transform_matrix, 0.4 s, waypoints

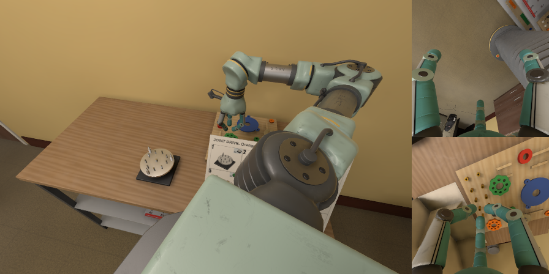R 245 -537 190, 1 0 -100, -50 -86 0, 17, tips 0 -17 147, 14 8 146, -14 8 146. L 346 291 429, 0 0 -100, 0 -100 0, 142, tips 0 82 147, 71 -41 147, -71 -41 147. Base. Head -58 48. Camera 66 -68 676, 35 -57 -74, -85 -53 0
right matrix: 0.864 -0.503 0.006 0.245 -0.503 -0.864 -0.001 -0.537 0.006 -0.002 -1.000 0.190; gripper: 0.017; thumb: 0.000 -0.017 0.147; index: 0.014 0.008 0.146; middle: -0.014 0.008 0.146
left matrix: 1.000 0.001 -0.003 0.346 0.001 -1.000 -0.001 0.291 -0.003 0.001 -1.000 0.429; gripper: 0.142; thumb: 0.000 0.082 0.147; index: 0.071 -0.041 0.147; middle: -0.071 -0.041 0.147
base: 0.000 0.000 0.000
head: -1.015 0.837

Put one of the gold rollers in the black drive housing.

right matrix: 0.962 -0.274 0.003 0.130 -0.274 -0.962 0.001 -0.547 0.003 -0.002 -1.000 0.115; gripper: 0.018; index: 0.015 0.009 0.147; middle: -0.015 0.009 0.147
left matrix: 1.000 0.001 -0.001 0.345 0.001 -1.000 -0.002 0.291 -0.001 0.002 -1.000 0.429
head: -1.013 0.837
